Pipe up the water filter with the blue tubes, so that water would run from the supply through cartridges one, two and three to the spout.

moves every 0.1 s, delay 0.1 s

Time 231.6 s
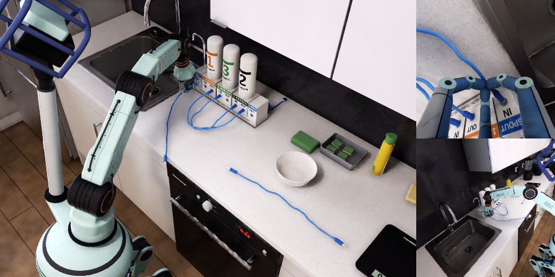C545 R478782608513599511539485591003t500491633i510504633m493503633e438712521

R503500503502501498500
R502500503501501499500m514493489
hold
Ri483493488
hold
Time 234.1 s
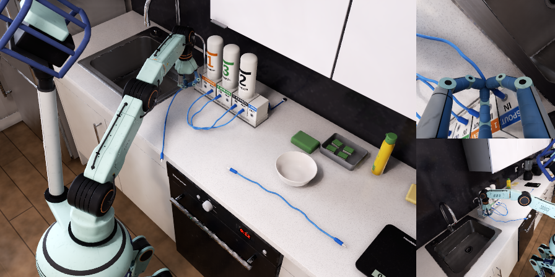C545 R477778609504600500554498584002t500490634i510503634m493502633e440727530

Rt500512491
hold
hold
R501501500501500499500
R501502500
R501503499502500498500
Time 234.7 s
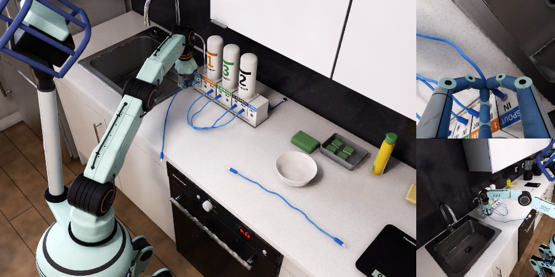C545 R478778609505600501554497584002t500490634i510503634m493502633e440725529

R502504500502500498500
R502503499502500498500
R502504499
R501503499501500499500i483493487
hold
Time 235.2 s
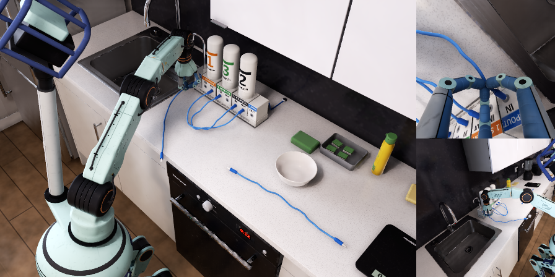C545 R478780608508600504554493584002t500490634i510503634m493502633e439720526

hold
hold
R500500500
R499500499
R498500498
R498500497
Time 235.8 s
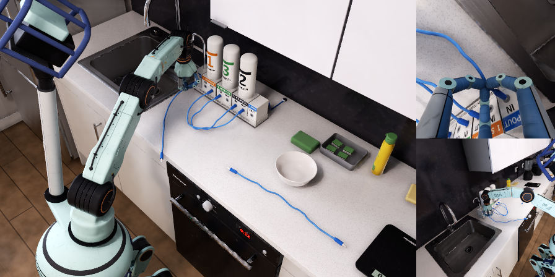C545 R478780608508600504554492584002t500490634i510503634m493502633e439718525

R498500497
R497500498
R498499499
hold
hold
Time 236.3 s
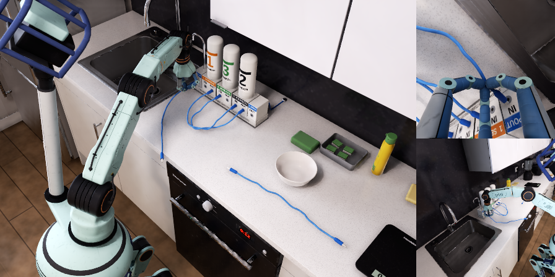C545 R477780607508600504554492584002t500490634i510503634m493502633e438717524

hold
hold
R500501500501500503500
R500502500502500505500
R500502501502500506500
R500502501502500506500
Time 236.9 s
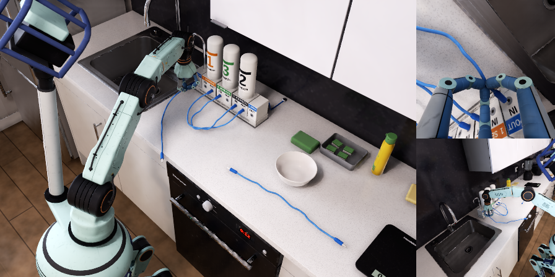C545 R477780607502600506554494584002t500490634i510503634m493502633e440717524

R500502501503500506500
R501502501503501506500
R500502500503500506500
R500502500502500505500
R500500500501500503500
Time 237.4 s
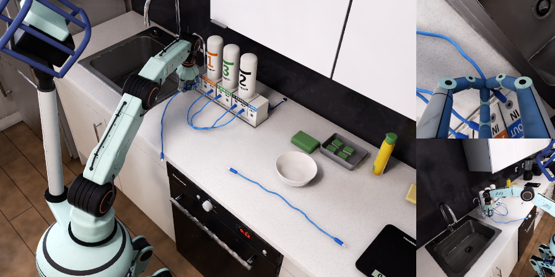C545 R476781608492599511555495583002t500490634i510503634m493502633e443718523

hold
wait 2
R500499500
R500498501
R500498501
R501499501
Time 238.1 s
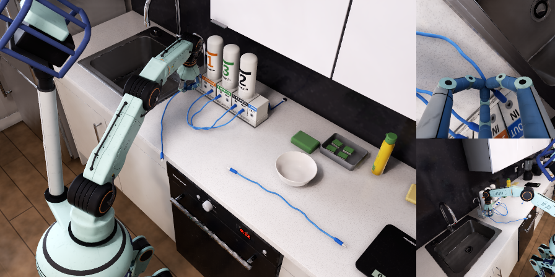C545 R476781608491599511555496584002t500490634i510503634m493502633e443719523

R501499501
R501500502
R502500502
R502501502
R502500502
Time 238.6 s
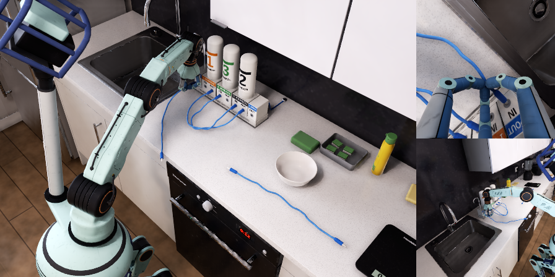C545 R477781609491599511555496584002t500490634i510503634m493502633e444721524

hold
hold
hold
R501500500500502500500
R502501499500503500500
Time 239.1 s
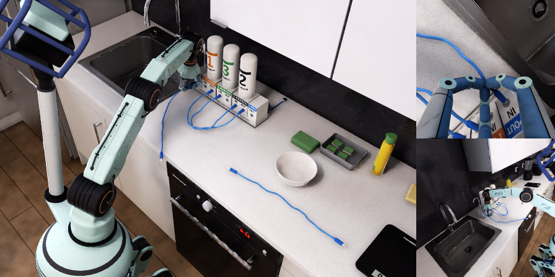C545 R477781609491599511556496583002t500490634i510503634m493502633e444721524

R502501499500503500500
R502501500500503500500
R502501500500503500500
R503501500
R502501500500502500500
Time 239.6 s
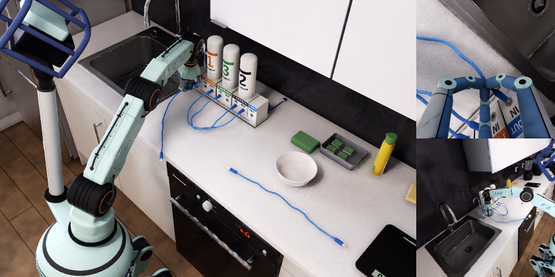C545 R478781608491599512559496580002t500490634i510503634m493502633e444720524

R501501501
hold
hold
R502500501
R502500502
R503500503
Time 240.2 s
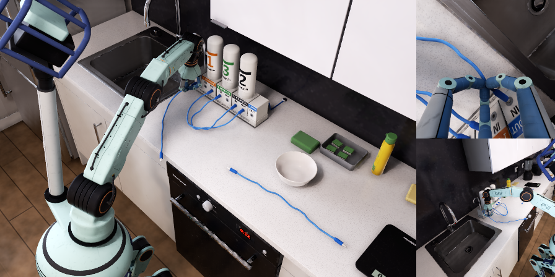C545 R478781609491599512560496580002t500490635i510503634m493502633e444721524

hold
R502499502
hold
hold
hold
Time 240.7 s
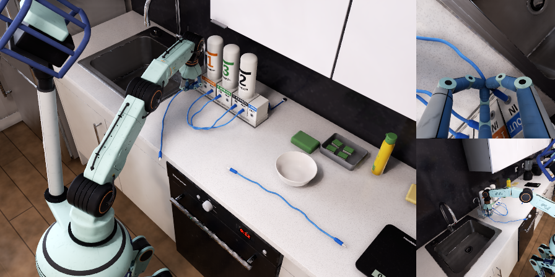C545 R479781609491599512560496580002t500490635i510503634m493502633e444722525

hold
hold
R502498502
R503497502
R503497501
R503498502t500513490
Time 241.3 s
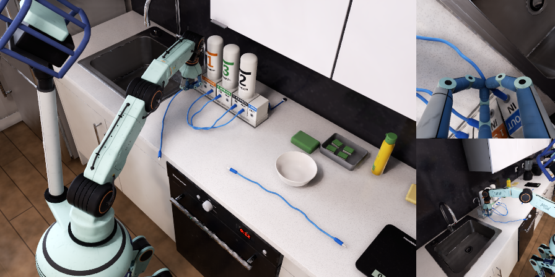C545 R479780609491599511560496580002t500490635i510503634m493502633e445723525

R503499503
hold
R503500502501500500500
hold
hold
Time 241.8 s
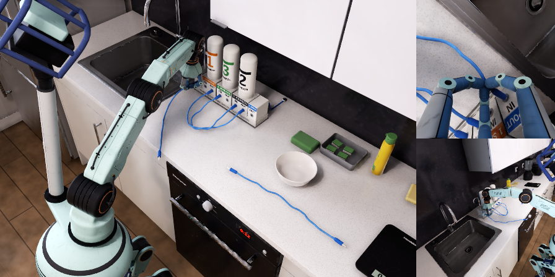C545 R479780610491599512560496580002t500490635i510502634m493501633e445724526

R503499501500500500500
R502497501
R503497500
R503497500
hold
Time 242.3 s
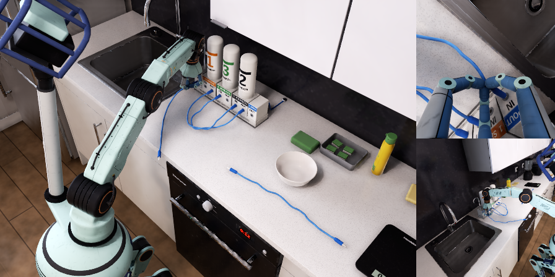C545 R479779609491599512560496580002t500490635i510502634m493501633e445723525

hold
hold
hold
R503500502
R504500503
R504500503
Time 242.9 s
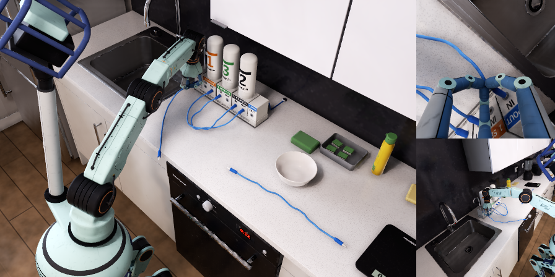C545 R480779610491599512560496580002t500490635i510502634m493501633e445724526

R504500503
hold
hold
hold
R502501501
R500502500
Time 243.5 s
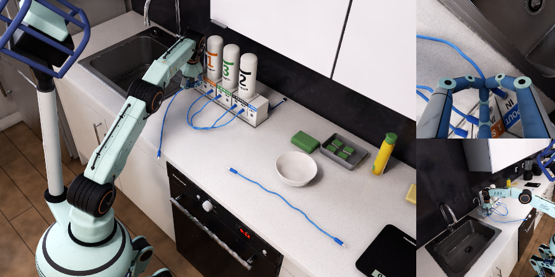C545 R480779610491599512560496580002t500489635i510502634m493501633e445724526

R499503498
R498503498
R499503499
hold
hold
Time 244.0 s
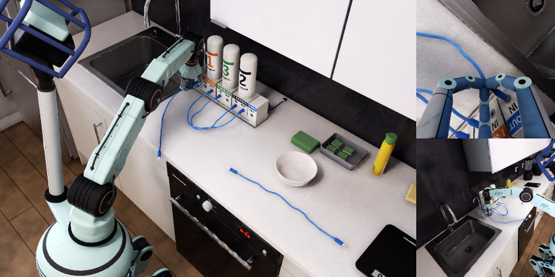C545 R479781609491599512560496580002t500490635i510503634m493502633e444721524

hold
Rt500511491i485494488m513495489
Rt500504494i493499493m505500494
Rt500495497i502504498m495505499
Rt500492498i506506499m491507500
Rt500491500i506507500m490508501
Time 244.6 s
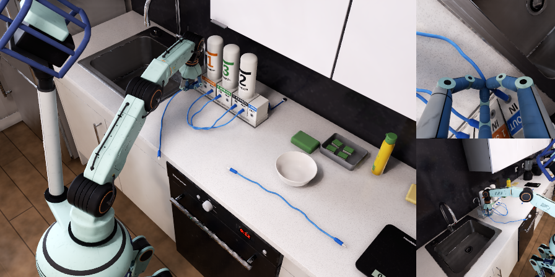C545 R479781609491599512560496580006t500488632i511504632m492504631e444721524

Rt500493501m493505502
Rt500498500i502502500m498502500
hold
R500500500500500499500t500501500i500499500
R500500500501500498500
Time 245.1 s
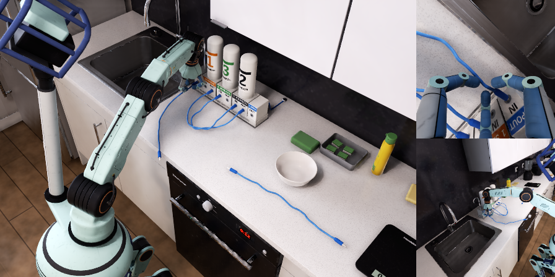C545 R479781609491599512560496580022t500481632i516510632m484510632e444721524

R500500500502501497500
R500500501503501495500
R500501501503501494500
R500501501503501493500t500501500
R501500501504501492500
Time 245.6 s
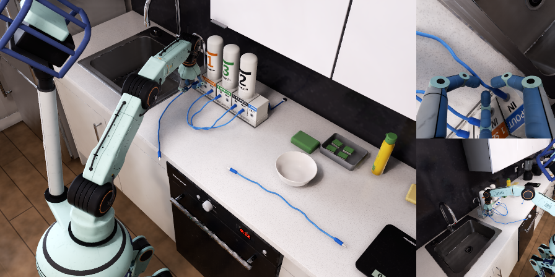C545 R479781609499599516561487579021t500481633i516509632m484510632e441714521

R500500500504501492500
R500500500504502493500
R499500501504502493500
R500501501504501492500
R500501501504501492500
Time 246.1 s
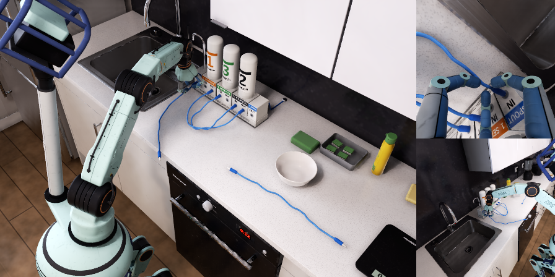C545 R480781610514596523560473576021t500482633i516509632m484510632e437707516

R501501501504501492500
R501501500504501493500
R501501500504502493500
R500501501504502493500
R499501502503501494500
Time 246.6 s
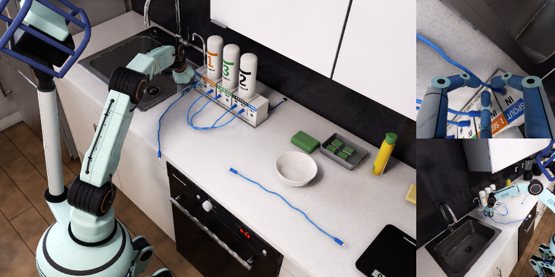C545 R480782610528591529557460572021t500482633i516509632m484510632e434702513

R500500501502500496500
R501500500502500498500
R501500500501500499500
hold
hold
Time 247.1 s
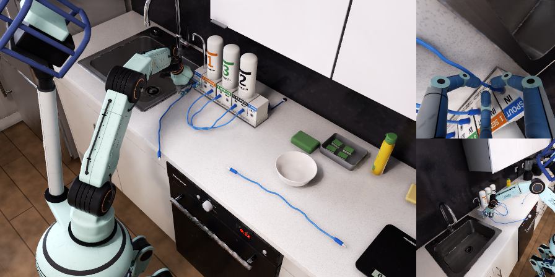C545 R481781611533589532555455570021t500481633i516509632m484510632e433701512

hold
R499502501t500505500i496498501m504498501
R498503501
R499503501i496498500m504497500
Rt500504497i495497496m505497496
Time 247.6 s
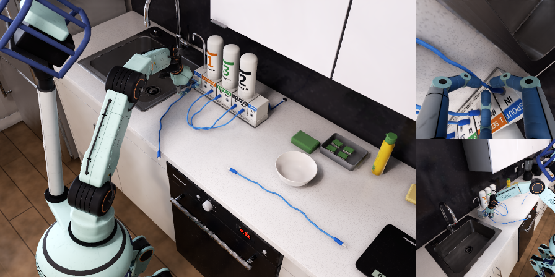C545 R480782611533589532555455570015t500485633i513508633m487508633e433701512

R501500502t500500499i499499499m501499499
R502500502t500504498i495497497m504497497
R502501502t500505497i494497496m506496496
R502500502i493496496m507497496
R502500502t500504498i496498498m505498497
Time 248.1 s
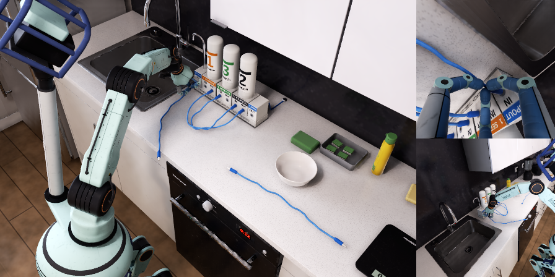C545 R481782612533589532555455570003t500489630i507504629m491504630e433702513

R502500502t500501500i500500501m503499499
R503499502t500500502i501501502m502500501
R503499502i502501502m501501501
R502500502t500499501i502502502
Rt500500501i501502503m500502501
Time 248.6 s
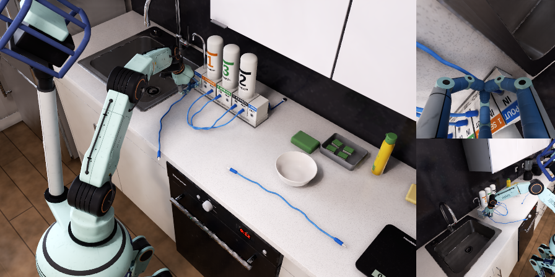C545 R482782612533589532555455570001t500490631i506502629m492503630e434702513

Ri502502503
Rt500500501m499502502
hold
hold
hold
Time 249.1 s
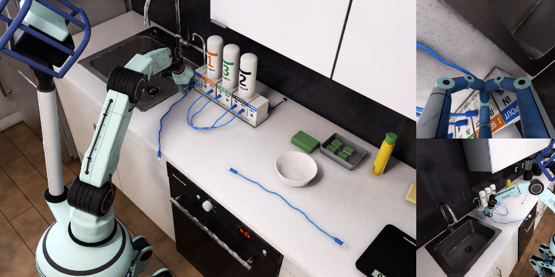C545 R482782612533589532555455570001t500489632i506502630m492503631e434702513

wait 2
R502500502
R503500502
R504501503i502503503m500502501
R505501503
hold
R504501504t500499500i505507502m497504500
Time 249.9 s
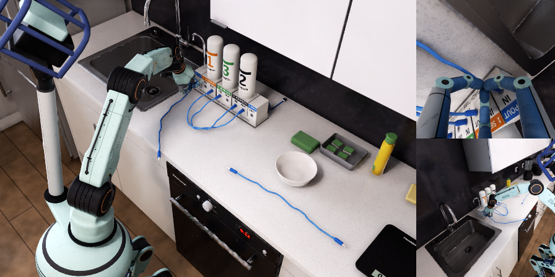C545 R482782612532589532555455570005t500487633i508501631m490503633e434703513

Ri506508503m497505500
Ri506508503
Rt500502500i504508503m499504500
hold
Rm501501500
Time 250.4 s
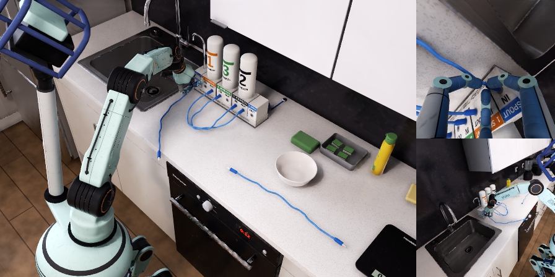C545 R483781612532589532555455570015t500484633i514508633m487509633e434703514

Rt500504500i499500500m501499500
Ri498498500m502498500
Rt500505500
Ri498498499m502498499
Rt500506499i498498499
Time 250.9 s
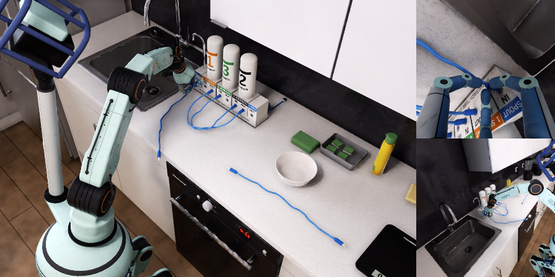C545 R483781612532589532555455570014t500485634i513508634m487507634e434703514

Rm503498499
Rt500506498i498498499
Ri497498499m504499499
Ri497498498m504499498
Rt500506498i496498498
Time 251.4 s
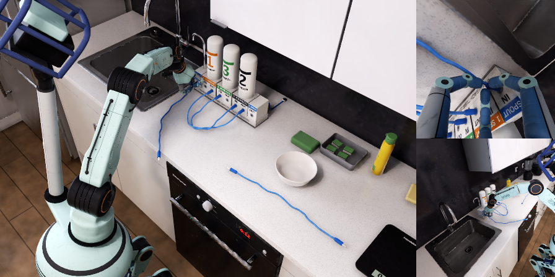C545 R483781612532589532555455570013t500486634i513507634m487506634e434703514

Rt500506497
Rm504499497
R502503502t500504497i498501497m502501497
R500503501t500503497
R499502500m502501497
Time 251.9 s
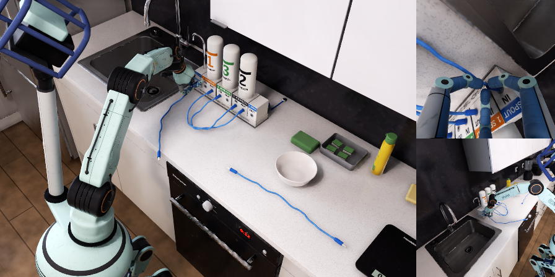C545 R482782612532589532555455570012t500487632i513507632m487507632e434703513

R498502500t500502499
R498503500t500501500i499501500
R498504500t500500501i500501501
R498504500i502500502m501501500
R499504501t500498502i502500501
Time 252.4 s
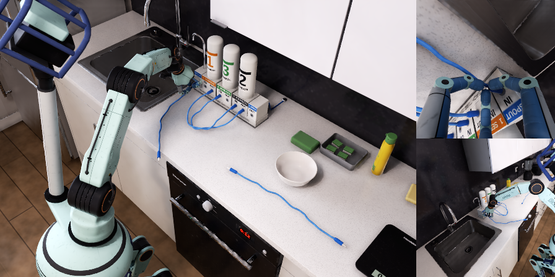C545 R481783611533589532555455570010t500489630i512508632m488507631e434702513

R499504501t500496503m500501501
hold
Rt500494504m500501501
Rm500501501
Rt500493505m500501501
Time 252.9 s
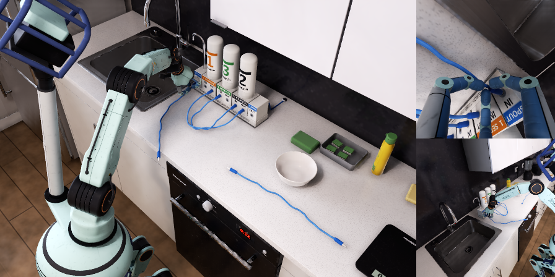C545 R481783612533589532555454570012t500488630i513508632m487507632e433702513

Rt500492505m500501501
Rt500492506
Rt500492506
Rt500492506
Rt500492505m501501500
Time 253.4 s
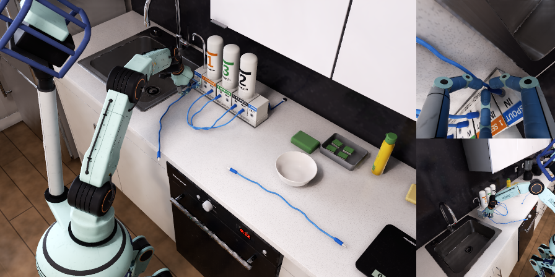C545 R481783612533589532555454570014t500486632i513508632m486508633e434702513

Rt500492505
hold
Rm501501499
hold
hold
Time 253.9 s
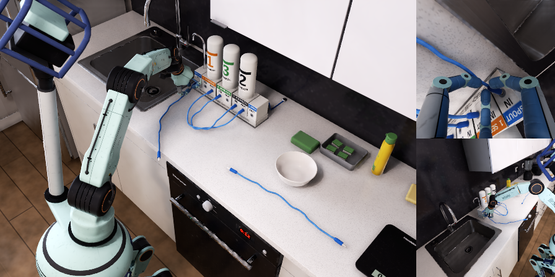C545 R481783612533589532555454570016t500483634i513508632m486508633e434702513

Rt500495503
R500501500t500498501m501500499
Rt500499500
Rt500500501
Rt500501500m501500500
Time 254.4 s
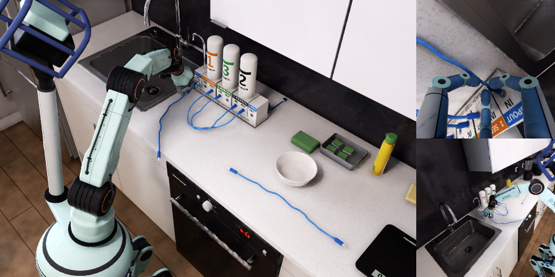C545 R481783612533589532555455570017t500481635i513508632m487508632e434702513

hold
Rt500501499
Rt500502499
Rt500502499m501499501
Rt500502499
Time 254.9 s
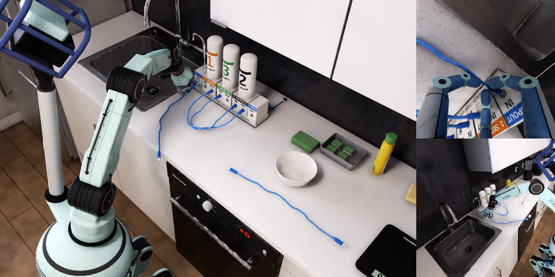C545 R481783611533589532555455570016t500482634i513508632m487508632e433702513

Rt500502498
R501500501t500503498
R502498501
R502497502
R501496502t500502499m500501499
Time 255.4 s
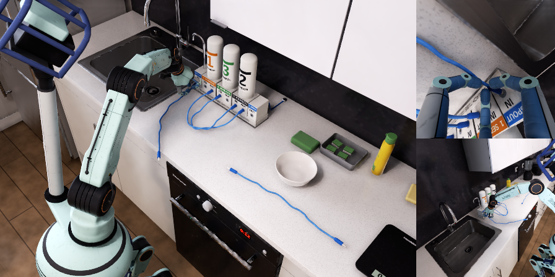C545 R481783612533589532555455570014t500484633i513508632m487507633e434702513

R501496502t500502499
R501495502
R501496501t500501500
R501496500
R500494499t500499500
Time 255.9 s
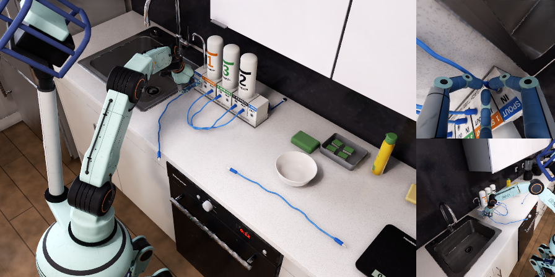C545 R481780612533589532555455570013t500486632i513508632m487508632e434702513

R499492499t500499500
R499494499t500499500
Rt500499500
Rt500499500
hold
R500500500t500498500i501501500m498501500
Rt500495500i505503500m495503500
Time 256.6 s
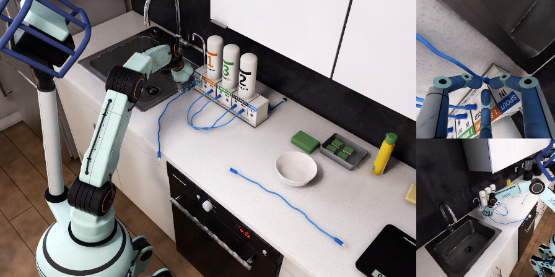C545 R481778612533589532555455570015t500484632i513508632m487508632e433701512

R499501499499499500500
R498502497498498501500
R497502496497497501500
R497502495496496501500
R497503495496495501500
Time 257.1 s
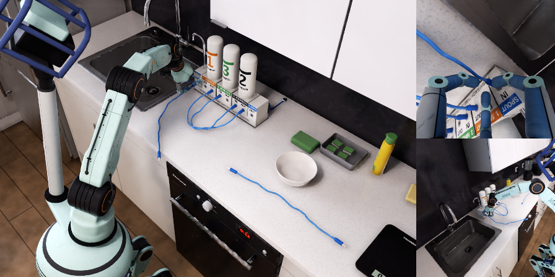C545 R480779610531590530553458574025t500479632i518511632m482511632e433701512

R497504495496496501500
R497503496495496501500
R496502496496495501500
R496503496496496501500
R497502497497497501500
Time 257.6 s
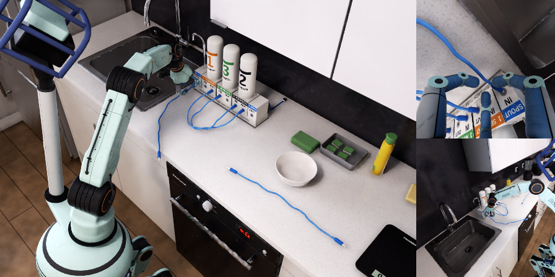C545 R478781608527593526547464581026t500479632i518511632m482511632e433701512

R498501498498498501500
R499501498498499501500
R499500499499499500500
hold
hold
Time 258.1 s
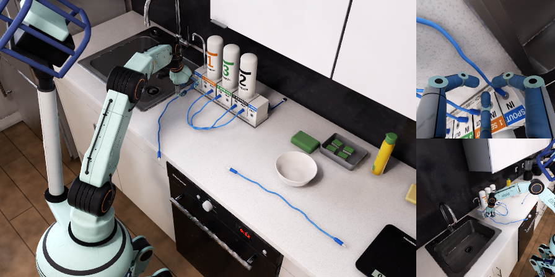C545 R477781607525594523545467583026t500479632i518511632m482511632e434702512

hold
R501501501
R501502501
R501503501
R501503501
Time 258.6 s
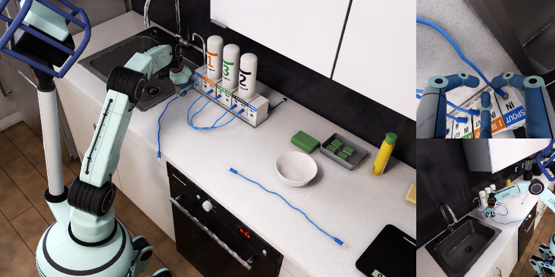C545 R477782607525594523545467583026t500479632i518511632m482511632e434702513

R502505501
R502506501
R501506501
R501505501
R501504501
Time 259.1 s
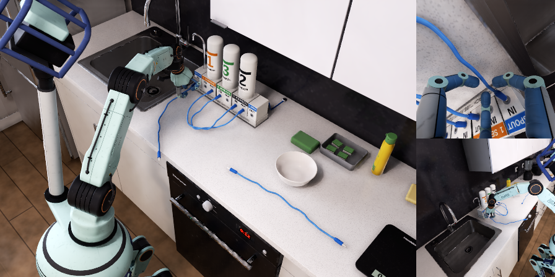C545 R478784608525594523545467583026t500479632i518511632m482511632e434703514

hold
R500501500
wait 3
R500500501t500505500i496498500m504497500
R500500502
R500500502i496498500
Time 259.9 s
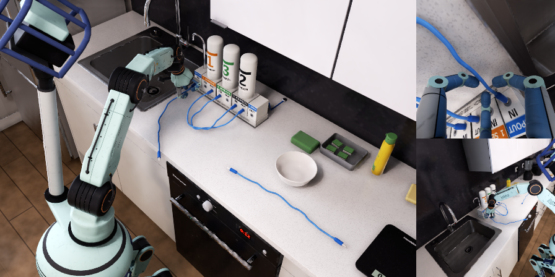C545 R478785608525594523545467583022t500482632i517510632m484510632e435704515

Rt500503501i496497500m504498500
R501500501t500503500i496497500m504498500
Rt500504500i496497500m504498500
R500500500t500504500i496498500m504498500
Rt500504500i496498500m504498500
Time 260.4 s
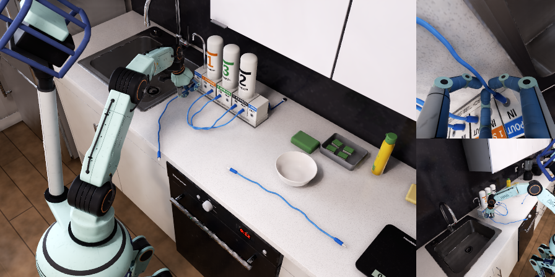C545 R479785609525594523545467583010t500486633i511506633m489507633e435704515

Rt500505500i495498500m505497500
Rt500505499i495497499m503498499
Rt500502498i497498498
Rt500505496i494496495m506496495
R500501500500500501500t500507495i491495493m509494493
